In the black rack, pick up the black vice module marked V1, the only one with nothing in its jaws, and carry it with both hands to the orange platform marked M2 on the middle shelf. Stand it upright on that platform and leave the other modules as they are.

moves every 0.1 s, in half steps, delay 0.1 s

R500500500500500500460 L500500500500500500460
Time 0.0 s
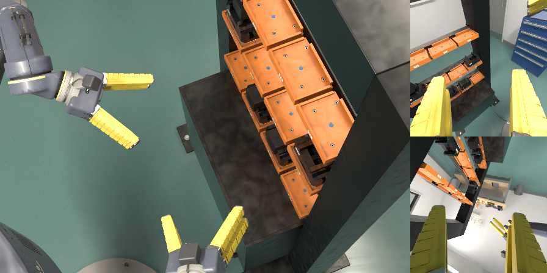C568 R481757312509552585403525495110e526786225 L449762369588546485481504402110e357774443

R502504503499502503460 L504504500498498501460
R507510508499508510460 L511510503492496502460
R515522514498518520500 L524522505483490507500
R525536523497530530460 L536536506474484511460
R536554530498542543460 L551550507464476514460
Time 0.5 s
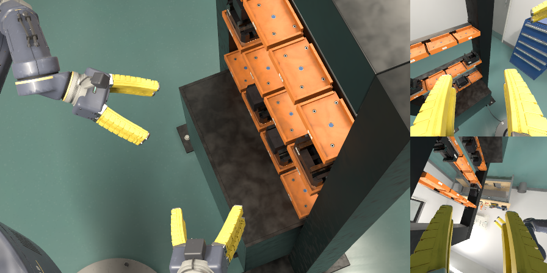C568 R484761314511555583401514504086e526788226 L453765369587548486487495401085e359776442

R544564539496552553468 L563560512456470519470
R549572543498560557500 L571566514452466521500
R550574545501566557500e497544539 L573570513449464520500
R549574543503568556500e496540537 L574572512451460519500
R550576545504570554500e498518517 L575572514451458519500
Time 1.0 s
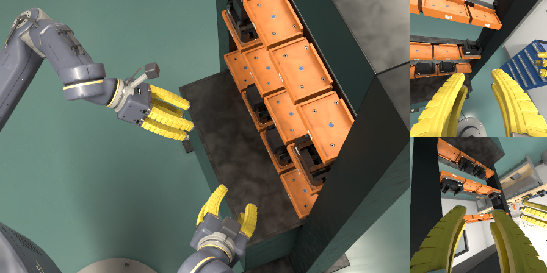C568 R496779325522564573422467553049e526798233 L471782373581557487520453414049e374790438

R550576545504572551500e501498502 L574572512453458518500
R549574543508572549500e502490503 L573570513454458520500
R551574544511574547500e502490508 L574570515456456519500
R551574544514576543500e504488514 L574572512457454518500e547536465
R550572545514576540500e504488523 L574572512457452518500e540512474
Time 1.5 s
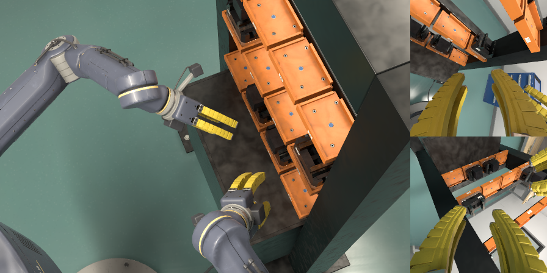C568 R510800338534574558493440580049e526799237 L491802376573568491558431457049e389806428

R550572545518576538500e504488530 L574568515459450517500e539504475
R548570542518574534500e506476529 L569564515461452516500e539502475
R545564536517568529500e506466529 L564560511466456513500e535496477
R538552533516560523500e504468530 L554550510471462510500e531492482
R530542527515548517500e503476528 L543538510477470509500e526490485
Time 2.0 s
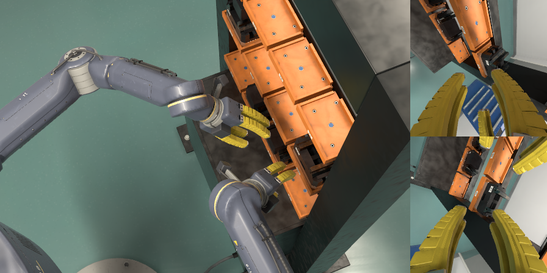C568 R522819349544579543561439551049e527794245 L510820380565576494576436512049e400808421

R520530518512534512500e502484520 L530526508485478506500e518494487
R513518511507520508500e501490513 L519516505490486503500e513500490
R508508505504510502500e500496507 L510508501496492500500
hold
L500500500
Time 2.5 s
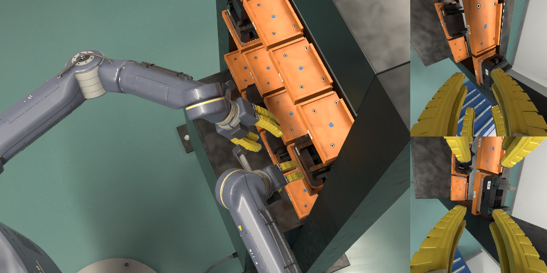C568 R527825353547579538575441530049e527790250 L516826381563578496575441530049e405807418

R500500500500500500500
R500500500500500500484 L500500500500500500483
R506504503 L511504498
R520508507501500497500e501498497 L526512496501502497500
R537512511502502496500e501498497 L543518498501502495500
R551516519503502494500e500504500 L555518503503500494500e526496478
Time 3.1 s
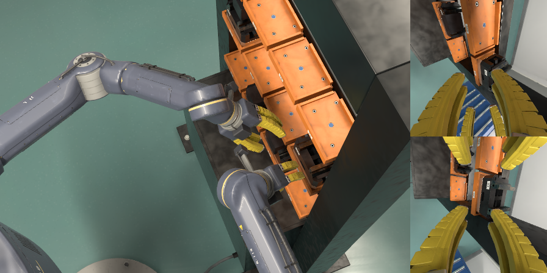C568 R529826353548579538574440530037e527790250 L519827381563577495575441530049e406808416

R554520521503500494500e499506503 L560518507503500494500e527488479
R549520520503498494500e499504503 L553518508502500492500e525500476
R537518515e499506503 L542518508
R527518510501500497500 L531518505
R517518506 L520518502
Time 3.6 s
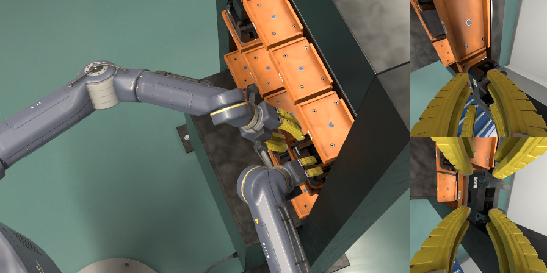C568 R541831358552576539572436528034e527791251 L533832382567574496572437528034e413808410

R510516506 L512518500
R508512505 L507512500
R506508503 L505508501
R503504501 L504502500
L503500501
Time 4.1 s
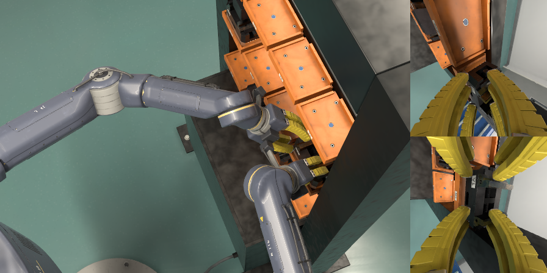C568 R545834360552576539571436528034e527794251 L537836382567574496572436528034e415810407

L502500499502500499500
L500500500
hold
R504498502 L503500501500498500500
R511498507500498500500 L509498504
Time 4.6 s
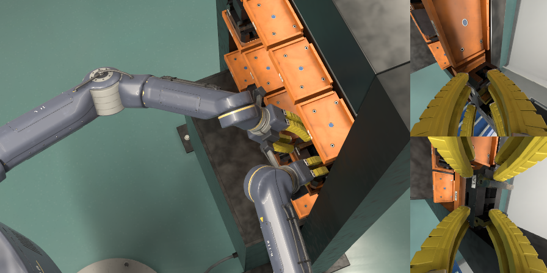C568 R545835360552575539571436528034e527794251 L537836383568574497571436528034e415810407

R507496512 L511496496500498500500
R497494515 L508496482
R489492520 L505496469
R483490526 L505496458e513494490
R481486530 L507492452e512484493
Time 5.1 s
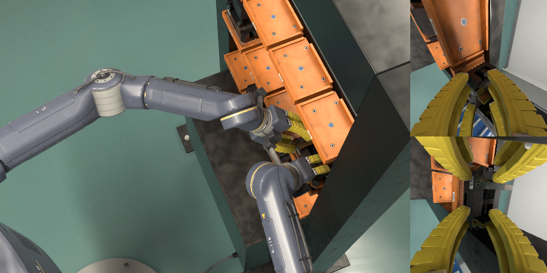C568 R546834361552576538572437527034e527794253 L538836382567574500571436530034e417809406

R481480530 L508486454e513478495
R481470530 L508476454e513478495
R478460529 L508464454
R474452531 L504456456
R472452535503488494500 L501454458501516495500
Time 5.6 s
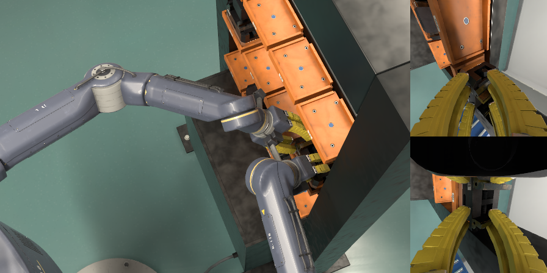C568 R545833361552577536574438525034e527792255 L538835382566575502570437534034e417805407

R466454548 L495456473
R459454561 L487456487
R452456579 L480458505
R447460596e488472586 L475462521
R446470606 L475472533
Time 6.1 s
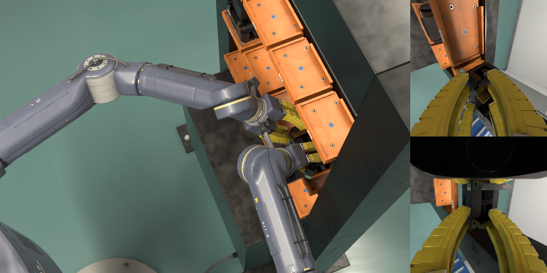C568 R540826368553577536575438524034e526788262 L533828388566575501571438533033e413801412

R447476610e476472598 L480482537
R450486608e472472595 L486492536
R454492604500486493500 L492498530
R460498591 L497504515499514494500
R466500576 L503506501
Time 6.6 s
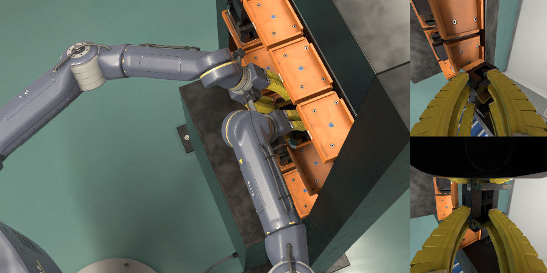C568 R533827389553578535575438524034e521784284 L525829409566575501571438533033e402802421

R472498558500484493500 L509502483
R477492544e488488530 L514496469
R482486536e490478522 L520490463
R485480534502486492500e492478521 L525486460500514493500
R485480534e492484521 L523484461
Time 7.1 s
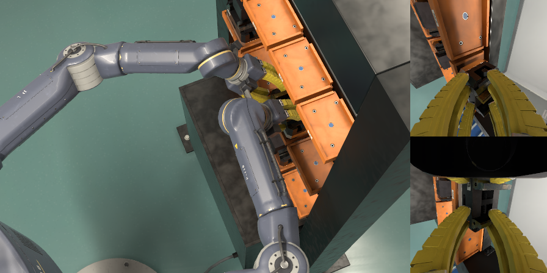C568 R531832396553578534575438525034e517785291 L524834417566575500571438534033e400805422

R481484534 L518486459
R477484537500486493500 L517488462500514493500
R475482540498484492500 L515488466
R473482541 L513486467500514493500
R473484537 L514486464
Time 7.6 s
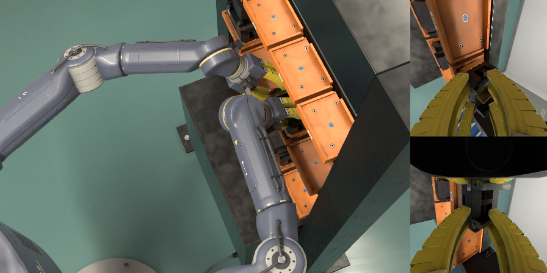C568 R532833398554578533574438526034e516783294 L524835418567574498570438535034e400806422

R476488530506486494500 L514490457504514495500
R477490528507486496500 L515492454508514498500
R478492522507484496500 L515496454508512498500
R481494518 L512500458505512497500
R482492520 L512502461
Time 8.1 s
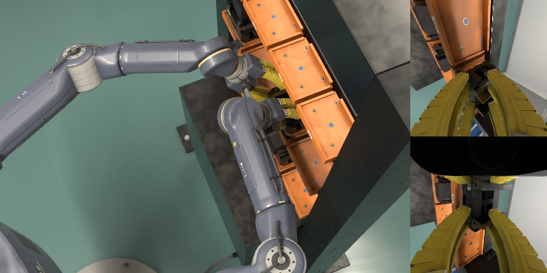C568 R531834398554577535574437524034e517786293 L524836419567574500570437533033e399806422

R482492520501488497500
hold
R480490521501488497500
R482490520501488497504
R486494515 L509502472503512501504
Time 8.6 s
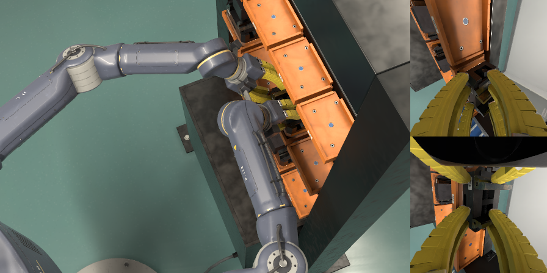C568 R531834398553576537573437525035e517786292 L524836419568574500570436533034e399807422

R492498507501488497507 L504502486503512501506
R496498500 L501500497
R503494498498492497513 L499500503504508500519
R501490497499496498500 L499492505503506498500
R496486498499498498537 L493488504500504500535
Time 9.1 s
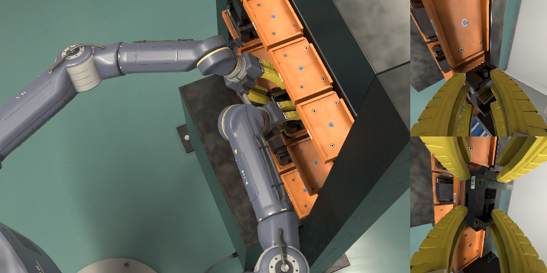C568 R531834397553576539572436527051e518787290 L523836419568574498571436529053e398807422

R488482495 L484480500
R479476492500498500540 L477476497500500500540
R465472484501500502532 L460474491501500502533
R445472474499500503500 L441472483499500503500
R428472464496500505500 L421472479499500505500
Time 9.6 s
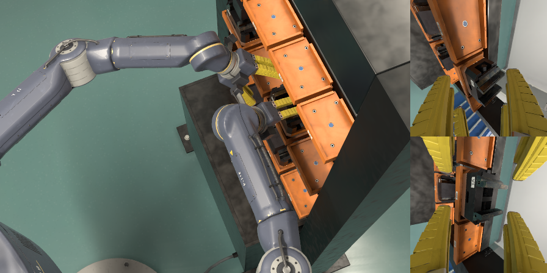C568 R526829395552575540571436528105e519783288 L518831418568574497571436528104e394804426

R418474455495500508500e505462492 L407474480496500509500
R422478453496500509500e502464492 L408478482496502509500
R431482457 L419484485497502506500
R455490471496502505500 L447490489
R481496488 L479496496498500504500
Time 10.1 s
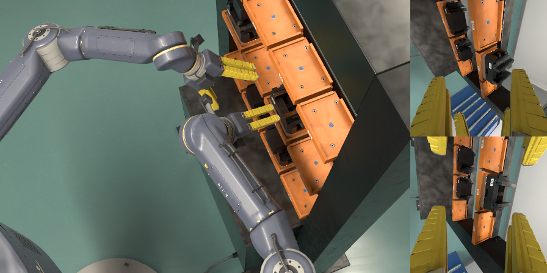C568 R506822384548578539574440529110e520775286 L495824413564577496574440529110e377801435

L497502499
hold
hold
R500500500
hold
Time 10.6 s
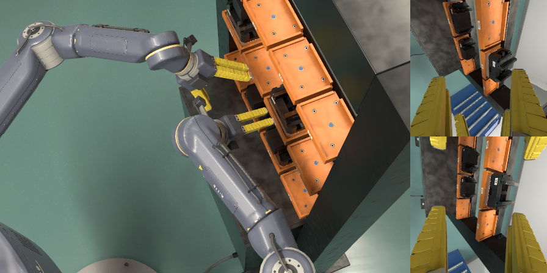C568 R504821382548580537575441530110e520774286 L492823413563578495575441530110e375800436

hold
hold
hold
hold
hold
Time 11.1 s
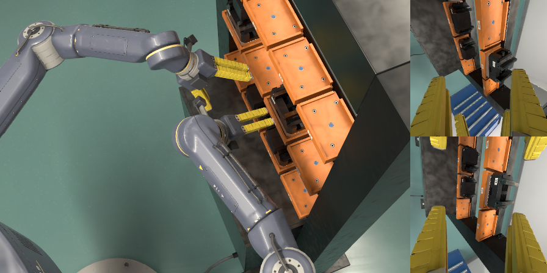C568 R504821382548580537575441530110e520774286 L493823413563578495575441530110e375800436

hold
hold
hold
hold
hold
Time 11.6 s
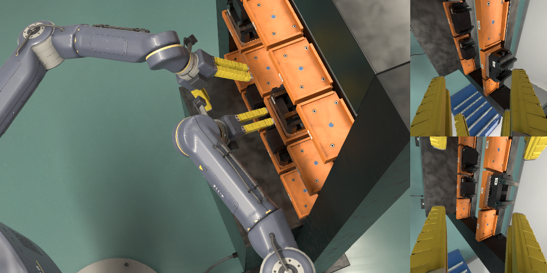C568 R504821382548580537575441530110e520774286 L493823413563578495575441530110e375800436

done
